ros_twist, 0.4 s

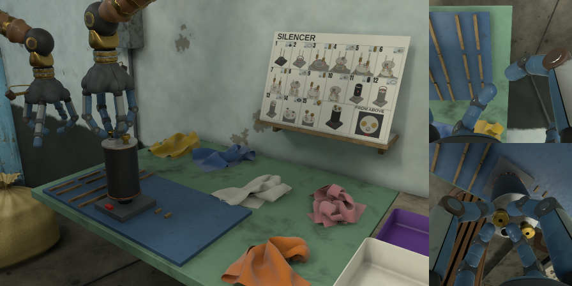R 523 28 239, 0 0 -100, -26 -97 0, 32, tips 0 -26 179, 26 0 179, 0 26 179, -25 0 178. L 513 325 170, 0 0 -100, -70 71 0, 24, tips 0 22 163, 146 0 157, 0 -22 163, -146 0 158. Base. Camera -64 -776 540, 74 58 -33, 61 -79 0

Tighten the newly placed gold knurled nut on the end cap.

right_twist: {linear: {x: 0.000, y: 0.000, z: 0.000}, angular: {x: 0.00, y: 0.00, z: 0.00}}
right_gripper: {position: 0.025}
right_thumb: {thumb_x: 0.000, thumb_y: 0.011, thumb_z: 0.000}
right_index: {index_x: -0.011, index_y: 0.000, index_z: 0.001}
right_middle: {middle_x: 0.000, middle_y: -0.014, middle_z: 0.001}
right_ring: {ring_x: 0.008, ring_y: 0.000, ring_z: 0.000}
left_twist: {linear: {x: 0.000, y: 0.000, z: 0.000}, angular: {x: 0.00, y: 0.00, z: 0.00}}
left_gripper: {position: 0.024}
left_thumb: {thumb_x: 0.000, thumb_y: 0.000, thumb_z: 0.000}
left_index: {index_x: 0.000, index_y: 0.000, index_z: 0.000}
left_middle: {middle_x: 0.000, middle_y: 0.000, middle_z: 0.000}
left_ring: {ring_x: 0.000, ring_y: 0.000, ring_z: 0.000}
cmd_vel: {linear: {x: 0.000, y: 0.000}, angular: {z: 0.000}}
